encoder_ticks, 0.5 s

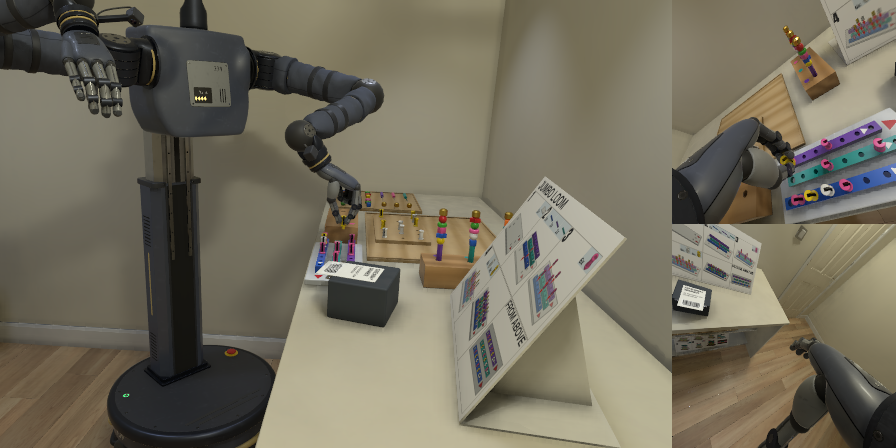R joints 67 97 -48 130 78 -77 46, 415 -400 351, 0 0 -100, 98 -18 0, 96, tips 15 -30 113, 21 123 113, 4 124 114, -13 124 110, -29 118 91. L joints 80 23 -105 103 49 -101 134, 508 118 105, 0 2 -100, -65 -76 -2, 3, tips 15 -37 124, 23 -54 125, 6 -55 125, -10 -42 58, -22 -41 53. Torso joints 749. Base. Camera 1311 -761 410, -66 70 -26, 72 69 4
2814,3148,1502,3522,2938,1172,2568,96,15,-30,113,21,123,113,4,124,114,-13,124,110,-29,118,91,2957,2309,850,3223,2608,898,3578,3,15,-37,124,23,-54,125,6,-55,125,-10,-42,58,-22,-41,53,749,0,0,2048

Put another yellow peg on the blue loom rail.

2813,3148,1501,3524,2937,1173,2570,96,15,-30,112,21,123,113,4,123,114,-13,124,111,-29,120,90,2927,2149,848,3062,2577,953,3493,0,15,-45,121,22,-50,124,6,-52,123,-10,-42,58,-21,-40,53,750,0,0,2048
